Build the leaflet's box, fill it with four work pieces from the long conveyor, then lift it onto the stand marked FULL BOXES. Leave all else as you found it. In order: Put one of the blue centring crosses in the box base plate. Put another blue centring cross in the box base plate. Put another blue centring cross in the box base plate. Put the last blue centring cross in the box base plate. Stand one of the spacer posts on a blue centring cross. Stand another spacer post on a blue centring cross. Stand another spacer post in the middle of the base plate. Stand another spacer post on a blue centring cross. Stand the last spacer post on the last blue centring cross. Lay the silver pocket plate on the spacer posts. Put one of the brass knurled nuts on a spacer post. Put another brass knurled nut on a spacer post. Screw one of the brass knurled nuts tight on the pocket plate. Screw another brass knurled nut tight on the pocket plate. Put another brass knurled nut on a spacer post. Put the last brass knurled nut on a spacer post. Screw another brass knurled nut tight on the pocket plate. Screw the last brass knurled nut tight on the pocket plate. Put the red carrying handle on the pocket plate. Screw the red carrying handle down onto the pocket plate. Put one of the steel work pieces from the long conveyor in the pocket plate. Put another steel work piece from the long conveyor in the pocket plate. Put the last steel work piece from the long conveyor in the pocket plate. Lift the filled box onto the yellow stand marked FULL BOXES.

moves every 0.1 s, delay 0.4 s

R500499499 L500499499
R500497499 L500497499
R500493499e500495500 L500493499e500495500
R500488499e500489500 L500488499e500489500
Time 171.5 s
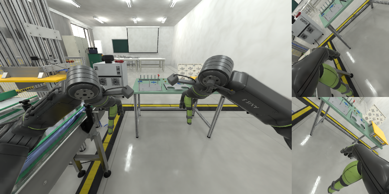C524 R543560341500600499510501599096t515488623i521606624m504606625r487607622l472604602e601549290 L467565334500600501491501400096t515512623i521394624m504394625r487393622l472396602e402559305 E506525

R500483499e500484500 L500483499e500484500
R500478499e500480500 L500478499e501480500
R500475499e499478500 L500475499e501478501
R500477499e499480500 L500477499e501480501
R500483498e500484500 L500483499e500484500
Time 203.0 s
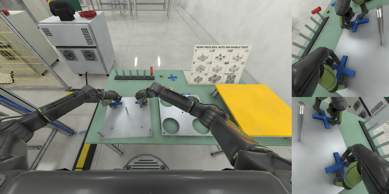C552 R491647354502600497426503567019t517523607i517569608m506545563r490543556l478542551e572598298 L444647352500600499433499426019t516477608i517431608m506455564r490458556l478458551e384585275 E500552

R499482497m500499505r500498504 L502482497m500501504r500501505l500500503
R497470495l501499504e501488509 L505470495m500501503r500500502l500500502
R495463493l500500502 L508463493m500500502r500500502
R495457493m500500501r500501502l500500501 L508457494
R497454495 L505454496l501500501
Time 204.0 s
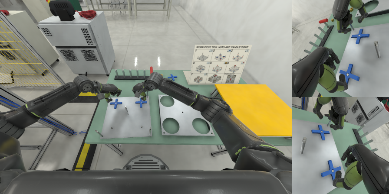C552 R488623351501600498426503567019t517523607i517571608m506543574r490540566l479539560e573589304 L447623349500600499433499426020t516478607i517429608m506456574r490460566l479461559e380577276 E500552

L501499499
hold
B503497500
B508489500
B516478499
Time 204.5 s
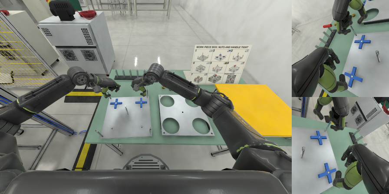C552 R488616351502600497426503567019t517523607i517571608m506543574r490540566l479539560e573586306 L447616349500600499433499426020t516478607i517429608m506456574r490460566l479461559e380575277 E500552

B523467498
R506500502 B529459498
B533454499
L500499499 B536450499
B537448498
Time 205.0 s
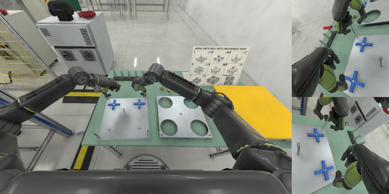C551 R489616352502600498426503567019t517523607i517571608m506543574r490540566l479539560e573587306 L448616350500600499433500426020t516478607i517429608m506456574r490460566l479461559e381575277 E500552

B536450498
B534453498
B531457498
B525465499
B519474499
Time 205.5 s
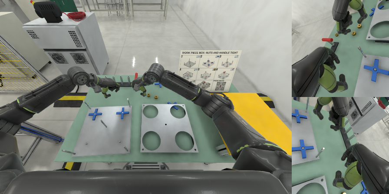C552 R488616351502600497426503567019t517523607i517571608m506543574r490540566l479539560e570586303 L447616349500600499433499426020t516478607i517429608m506456574r490460566l479461559e377575275 E500552

B512484499
hold
hold
hold
hold
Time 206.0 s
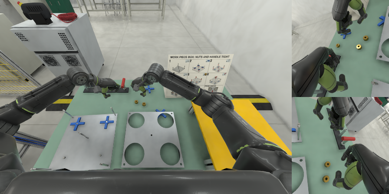C552 R487616350501600497426503567019t517523607i517571608m506543574r490540566l479539560e570586304 L446616348499600499433499426020t516478607i517429608m506456574r490460566l479461559e377575274 E500552

hold
hold
hold
hold
hold
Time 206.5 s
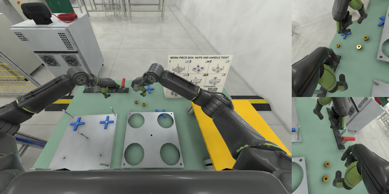C552 R488616351502600498425503567019t517523607i517571608m506543574r490540566l479539560e573587306 L447616349500600499433499426020t516478607i517429608m506456574r490460566l479461559e380575277 E500552

hold
R508499496500496500500t499494500i499507500 L513499507t500502500i499498499
R517499493500491501500t498488509i498516513 L526499516500499500500
R523500490501487501500t499484515i499513515 L537499523t500501500
R526500489501485501500t499487514i500507511 L541499526501498500500
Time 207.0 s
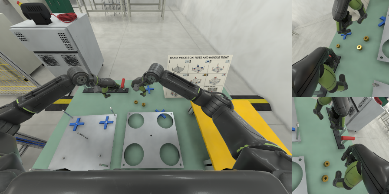C552 R488616351502600497426503567019t517523607i517571608m506543574r490540566l479539560e573586306 L447616349500600499433499426020t516478607i517429608m506456574r490460566l479461559e380575277 E500552

R528500487500484501500i500504504 L543498527501498500500
R529501486500483501500 L543498527501498500500
R529503486500483501500 L543499527501498500500
R529505486500483501500 L542500527501498500500
R529508487500483501500 L542502527501498500500
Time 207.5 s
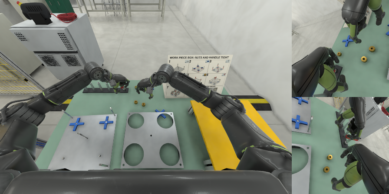C552 R498617347501600499414501550044t515505622i515587623m506543574r490540566l479539560e582587302 L463617360500600499434499425023t516479607i517427607m506456574r490460566l479461559e391579288 E500552

R528510487500483501500 L542506527501498500500
R525514488500484501500 L541513526
R522518489500486501500 L537520524501498500500
R517521491500490500500 L530529520e542503507
R512522493500493500500 L523537515502499499500e536506503
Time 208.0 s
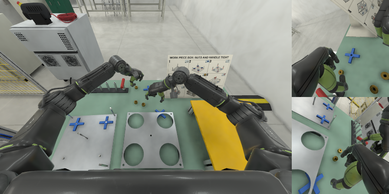C552 R513620340499600500402499521047t515505623i515590624m506543574r490540566l479539560e595587294 L486618375500600499437499422023t516479607i517427607m506456574r490460566l479461559e413580304 E500552

R505520496500495500500 L513537509e527510498
R502516498 L505531504
R499509498 L500518501
R499502499
hold
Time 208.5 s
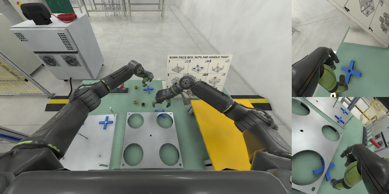C552 R522631336498600500400498500047t515505623i515590624m506543574r490540566l479539560e601589287 L502632386501600499438499421023t516479607i517427607m506456574r490460566l479461559e436581310 E500552

hold
hold
hold
L498499499
R498499499 L497499499
hold
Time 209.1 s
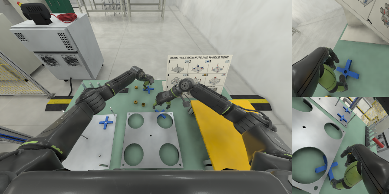C552 R523634336498600500400498500047t515505623i515590624m506543574r490540566l479539560e601591286 L503639387501600500439500421023t516479607i517427607m506456574r490460566l479461559e441584309 E500552

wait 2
R498506497t500502497i500497498
R498513496499501500500t500505500i500494500m500500499r500500499l500500499
R498517497t500500499i500498497m500501500r500500501l501500500
R499515498t500502499i500499500r500500501
R499513498t500506498i500497500m500500499r500500499l500500499
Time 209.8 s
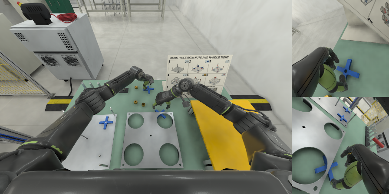C552 R523634336498600500400498500047t515505623i515590624m506543574r490540566l479539560e601591286 L503639387501600500439500421023t516479607i517427607m506456574r490460566l479461559e441584309 E500552

R499510499t500500498i500501499m500499500r499500500l499500500
Rt498497499i500502498
R499500499t499496499m500500501r500500501l500500501
Rt500501496i500497493
R500499499t501504496i500498499l501500500
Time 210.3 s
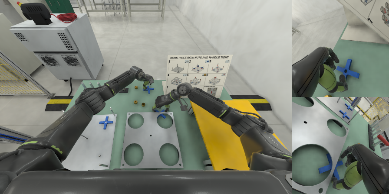C552 R522643335498600499400498501038t515511621i515584623m506544574r490540565l479539559e599595285 L503639387501600500439500421023t516479607i517427607m506456574r490460566l479461559e441584309 E500552

Rt501505499i500496500m500500499r500500499l501500499
Rt500501498i500501500m500501500r500501500l501500500
Rt500502500i500496498m500500499r500500499l500500499
Rt501505499i501494497m500500497r500500497l500500498
Rt500499498i500500497m500500501r500500501l500500501
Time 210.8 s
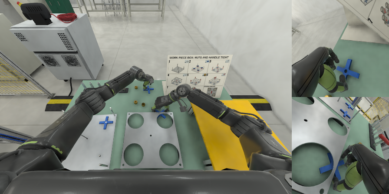C552 R522644335498600499400498500039t515510617i515583617m506543574r490540566l478539560e599595285 L503639387501600500439500421023t516479607i517427607m506456574r490460566l479461559e441584309 E500552

Rt500499499i500502500m500500501r500500501l500500501
Rt500502499i500499500m500500499r500501500l500500499
Rt500498498i500502499m500500501r500500501l501500500
Rm500500501r500500501l500500501
Rl500500501
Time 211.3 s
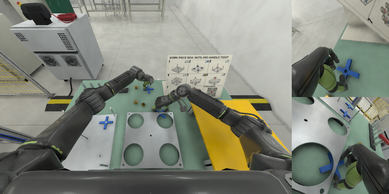C552 R522644335498600499400498501032t515514616i516579615m506544572r490540564l479539558e599595285 L503639387501600500439500421023t516479607i517427607m506456574r490460566l479461559e441584309 E500552

hold
hold
R500503499
R500507500501500499500
R500506503
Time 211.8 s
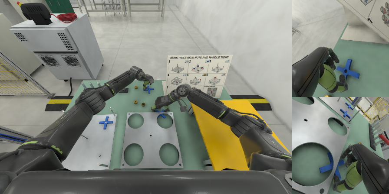C552 R522644335498600499400498501038t515511613i515583614m506544574r490540566l479539560e599595285 L503639387501600500439500421023t516479607i517427607m506456574r490460566l479461559e441584309 E500552

R499501506
R499499510
R499499513
R499499514
R500499514
R499499514t499500501
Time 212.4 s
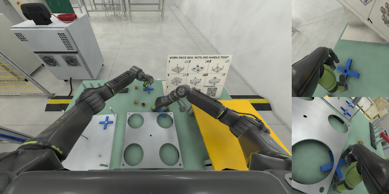C552 R523646336499600500400499501038t515511613i515583614m506544574r490540566l479539560e598595285 L503639388501600500439500421023t516479607i517427607m506456574r490460566l479461559e441584309 E500552

R500499512
R499499501
R499499490
R500499490
R500499495
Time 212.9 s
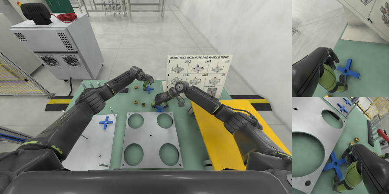C552 R523646345499600500400499501038t515511613i515583614m506544574r490540566l479539560e593595290 L503639387501600500439501421023t516479607i517427607m506456574r490460566l479461559e441584309 E500552

hold
Rt502505495i501495493
Rt502510493
Rt501505494i500496495
Rt500502497i500496499
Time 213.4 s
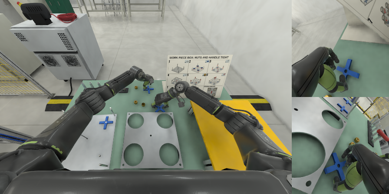C552 R523646343499600500400499501038t514511614i515583614m506544574r490540566l479539560e595595288 L503639387501600500439501421023t516479607i517427607m506456574r490460566l479461559e441584309 E500552

Rt500501499i500499500
Rt500503499i500497499m500500499r500500499l500500499
Rt501503500i500497500m500499500l501500500
Rt500501500m500500499
Rt501501500m500500501l500500501
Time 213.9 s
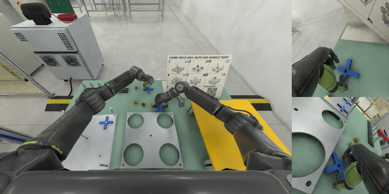C552 R523646343499600500400499501027t516518607i516577607m506544574r490540566l479539560e595595288 L503639387501600500439500421023t516479607i517427607m506456574r490460566l479461559e441584309 E500552

Rt500501500i500498500m500501500l500500499
Rt500499500i500499500m500500501l500499500
Rt500499500i500501500r500500501l500499500
Ri500501500l500500501
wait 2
R499500498500499500500t500501500 L499509498500499500500
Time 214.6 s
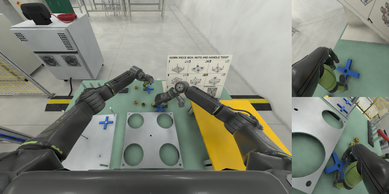C552 R523646343499600500400499501023t516520606i517573607m506543575r490540566l479538559e595595288 L503639387501600500439500421023t516479607i517427607m506456574r490460566l479461559e441584309 E500552

R499501498 L499518497
R500502498500499500500 L499519497
R500502498500499501500 L499514498
L500506499
R499499498500499500500
hold
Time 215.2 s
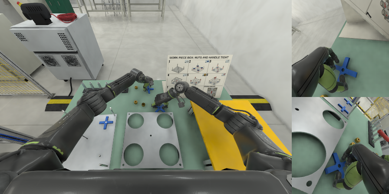C552 R523647343499600500400499500022t516521606i517573607m506543575r490540566l479539560e595595288 L503645387501600500439500420023t516479607i517427607m506456574r490460566l479461559e442586308 E500552

R499499499t501505500i501495500 L499499498t501495500i501505500
hold
Ri500495500 Li501505501
Rt500502500i500495500 Lt500498500i500505501
Ri500495500 Li500505500
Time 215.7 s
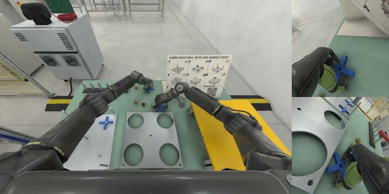C552 R523647342498600500400498498022t516521606i517573607m506543575r490540566l479539560e595596288 L503648387501600500439500421023t516479607i517427607m506456574r490460566l479461559e444587307 E500552

Rt500502500i501495500 Lt500498500i500506500
Rt500499500i500499500r500500499 Lt500501499i500502499
Rt500502499i500498498m500500498r500500498l500500498 Lt500498498i501503498m500500498r500500498l500500499
Rt501505498i501495497m500500497r500500497l501500497 Lt500495498i501505497m500500497r500500497l500500497
Rt500505498m500500497r500500497 Lt500494498m500500497
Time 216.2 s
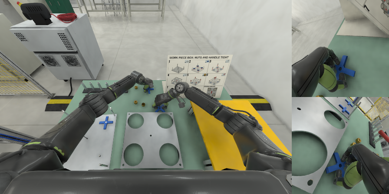C552 R523647342498600500400498498013t517526606i517565608m506543575r490540566l479539560e594596288 L503648387501600500439500421014t517474607i517435608m506456574r490460566l479461559e444587307 E500552

R499498499t500506498i501493498m500500497r500500497l501501497 L499497499t500493498i501507497m500500497r500500497l501500498
R499495501m500500497r500500497 L499494499m500500497r500500497l501499498
R499491503t500505498m500500497r500500497l500500498 L499489499m500500497l501499498
R499484502m500500497r500500497l500500498 L499483499m500500497r500500497l500500498
R499478501m500500497l500500498 L499477499m500500497l500500498
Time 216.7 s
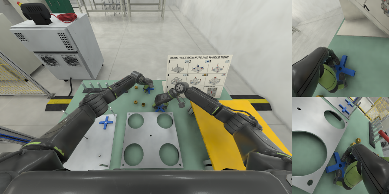C552 R523647342498600500400498498013t518527607i518565608m506543571r490540563l479539557e594596288 L503648387501600500439500421013t517473607i517435608m506456571r490460563l479460556e444587307 E500552

R500472500m500500497r500501497l500501498e505487506 L499471499m500500497r500499497l500500498
R500467499 L499467498
R500461499m500500497l500501498 L500461498m500499497r500499498l500499498
R499456499m500501498r499501499 L500456499
R499460500r499501499l500501499 L499461499
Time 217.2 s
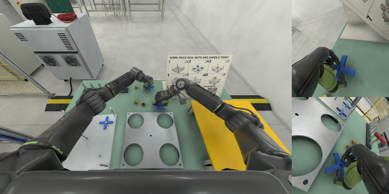C552 R523640343498600500400498498012t517527607i517565608m506544567r491540559l479540554e595594289 L503640387501600500439501420013t517473607i517435608m506456566r490460559l479460553e441585308 E500552

R499468499t500506497m500501499l500501499 L499469499r499499499e498483506
R500482499r500501499 L499483499
L499493499
R499499499
hold
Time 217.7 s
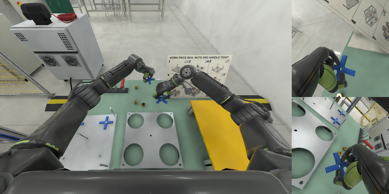C552 R523620343498600500400498498013t517527607i517565608m506544563r490542557l478541551e598585293 L503620387501600500439501420013t517473607i517435608m506455563r490459557l479459551e437578311 E500552

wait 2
B498502500
B494509500
B487519500
B480529500
B475538500
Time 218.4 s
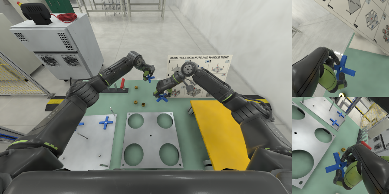C552 R523617343498600500400498498013t517527607i517565609m506545563r490542556l478542551e597584294 L503617387501600500439500420013t517473607i517435608m506455563r490458556l478459551e436575311 E500552

B470545501
L499499498500500500500 B466550501
B464552500
B464553500
B464553501
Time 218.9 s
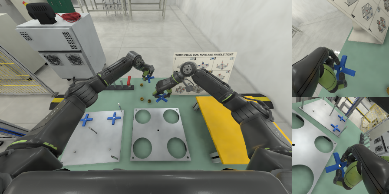C552 R522617343498600500400498498013t517527607i517565609m506545563r490542556l478542551e599584295 L502617386501600500439500420013t517473607i517435608m506455563r490458556l478459551e437575313 E500552

B466550501
B470545500
B475538500
B480530500
B486521500
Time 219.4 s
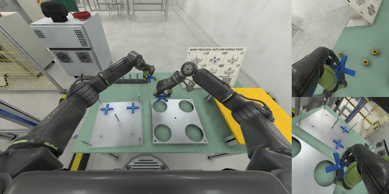C552 R523617343498600500400498498013t517527607i517565609m506545563r490542556l478542551e601584296 L503617387501600500439500420013t517473607i517435608m506455563r490458556l478459551e439575314 E500552

R503499500500501500500 B493510500
L503499500
hold
hold
hold
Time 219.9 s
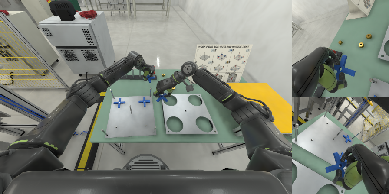C551 R523617344498600500400498498013t517527607i517565609m506545563r490542556l478542551e600584295 L504617387501600500439501420013t517473607i517435608m506455563r490458556l478459551e439575313 E500552

hold
hold
Ri502492496r500501500
hold
hold
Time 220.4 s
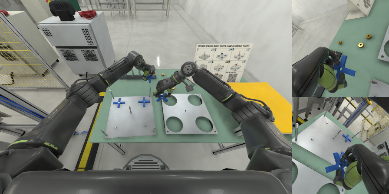C552 R523617343498600500400498499013t517527607i517565609m506545563r490542556l478542551e598584294 L503617387501600500439500420013t517473607i517435608m506455563r490458556l478459551e436575312 E500552

R499499498t500504498i501493497 L498498497500501500500
R494499493500499500500t499502499i500495498 L491493486500505500500
R490498488500497500500i500496498m500500502r500499501l501499501 L483489474500511500500
R485498484500496500500m500499503r500499502l501499502 L476490463500516499500
R483499481500496500500r500499502 L472493456500519499500
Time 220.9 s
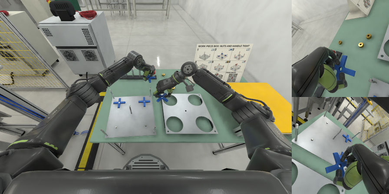C552 R523617343498600500400498499013t518527607i518565608m506545563r490543556l478542551e598584294 L503617387501600500439500421013t517473607i517435608m506455563r490458556l478459551e436575312 E500552

R482500479500495500500m500500502r500500502l500500502 L470496453500520500500
R482501478501493500500 L470498453500521500500
R481502477500492500500 L471499454499521500500
R481503477500492500500i501495498 L471499454499521500500e464501478
R481505477500490500500t500502498 L471499453499521500500e465498477
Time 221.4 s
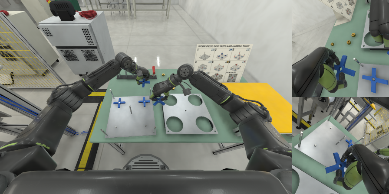C552 R516617335498600500400498491013t517527607i517565608m506544566r490542558l479541553e597585294 L491614368501600501419501441013t517473607i517435608m506455563r490458556l478459551e415579305 E500552

R482507478500489500500 L471499453499521500500
R483510479500487500500m500500499r500500499 L471500453499521500500t501494496i501507498r500499499
R484513480500486500500 L471501453499522500500
R485517482500484500500 L472506454499524500500
R488519484500483501500 L473511456499525499500
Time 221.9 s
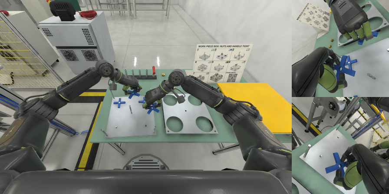C552 R506619324498600500403498476013t517527607i517565608m506544566r490542559l478541554e593588296 L477614346501600501404501472013t517473607i517435608m506455563r490458556l478459551e399580295 E500552

R491521487500482501500 L475520458499528499500
R493523490501482500500i501496498m500500501r500499501 L478528462500530500500
R495522493501483500500 L483537471500530500500
R498520495500485500500 L488544479499530500500
R500517498500487500500 L494542487499525500500
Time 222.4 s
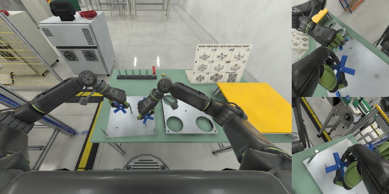C552 R499629315498600500414498449013t517527607i517565608m506544565r490542558l478541554e585592297 L462618322501600500401501515013t518472606i517434609m506455563r490457556l478459551e385580281 E500552

R501513499500490500500 L498533494500518501500
R500507499500494500500 L500518497501510501500
L500505498501504500500
R501499498501500500500
L501499499
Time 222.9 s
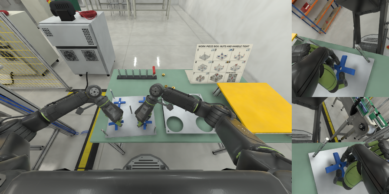C552 R497640313498600500431499427013t517527607i518565608m506544566r490541559l478541554e577596298 L455639310501600499421502562013t518472606i517434609m506455563r490457556l478459551e385586276 E500552

R501499499
hold
hold
hold
R502499499 L502499499t499495498i502508496
